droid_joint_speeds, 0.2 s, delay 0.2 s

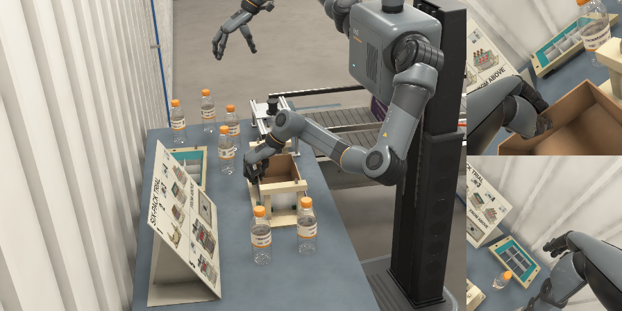R joints 71 102 -49 123 -91 71 -135, 475 -223 1222, 0 0 -100, 100 0 0, 96, tips 17 -13 122, 29 106 123, 6 107 125, -18 107 121. L joints 29 33 -67 111 5 -74 70, 484 -3 878, -1 -2 -100, -98 17 1, 0, tips 17 -39 123, 24 -54 125, 6 -54 124, -14 -43 56. Torso joints 735. Base. Camera 864 1546 1877, -17 -85 -50, -97 24 -8

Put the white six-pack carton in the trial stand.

[0.00, 0.00, 0.00, 0.00, 0.00, 0.00, 0.00, 0.00, 0.000, 0.000, 0.000, 0.000, 0.000, 0.000, 0.000, 0.000, 0.000, 0.000, 0.000, 0.000, 0.00, 0.00, 0.00, -0.01, 0.00, 0.01, 0.00, 0.94, -0.001, 0.012, 0.001, 0.001, -0.011, 0.001, 0.000, -0.012, 0.001, 0.000, 0.000, 0.000, 0.000, 0.000, 0.000, 0.00]
